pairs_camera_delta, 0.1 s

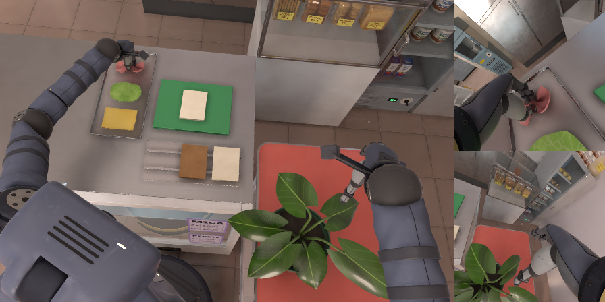R 267 50 728, -8 42 91, 52 -76 39, 96, tips 15 -12 123, 21 106 124, 4 106 125, -13 107 122, -28 104 102. L -348 -314 1278, -7 41 91, -8 91 -42, 5, tips 15 -33 124, 24 -53 125, 6 -53 125, -10 -40 59, -21 -39 54. Base. Camera 1072, 7 -42 -91

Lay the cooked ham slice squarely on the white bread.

R: position x=+0 y=+0 z=+0 | L: position x=+1 y=-9 z=-18 rotation rx=-0.1 ry=+0.4 rz=+0.9 grip=-5 thumb thumb_x=+1 thumb_y=-9 thumb_z=-3 index index_x=-1 index_y=+6 index_z=-2 middle middle_x=+0 middle_y=+6 middle_z=-2 ring ring_x=+0 ring_y=-1 ring_z=-2 little little_x=+0 little_y=-1 little_z=-1 | base forward=+0 left=+0 turn_left=+0.0
